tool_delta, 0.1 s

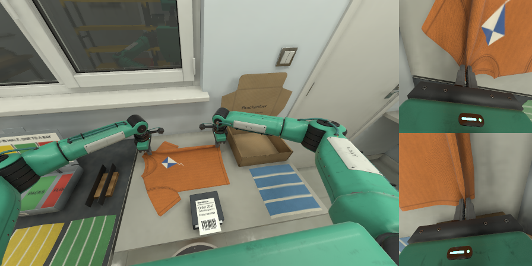R 103 586 522, 0 100 5, -14 -5 99, 5. L -277 586 466, -1 100 5, 14 5 -99, 5. Base. Camera 647, 0 69 73, 100 0 0

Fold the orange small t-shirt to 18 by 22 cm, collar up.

R499506473496500501502 L500494473504500500502 B500500500
